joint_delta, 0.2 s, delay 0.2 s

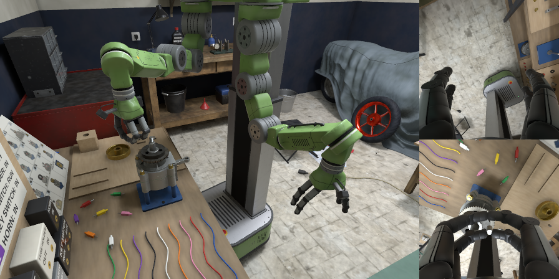R joints -37 37 57 13 127 139 -123, 535 142 239, -1 -1 -100, 30 -96 1, 0, tips 19 -7 130, 18 4 130, -18 11 131, -18 -11 131. L joints 85 -1 21 98 76 -165 139, 114 573 70, 0 0 -100, 85 -53 0, 126, tips 18 74 147, 18 -74 147, -18 -74 147, -18 74 147. Torso joints 715. Base. Camera 693 832 645, -47 -71 -52, -83 55 -1

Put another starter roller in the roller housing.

R468530399544550437567500t500507495i500489493m500487492r500513492 L500498502500501499501500 B500500500
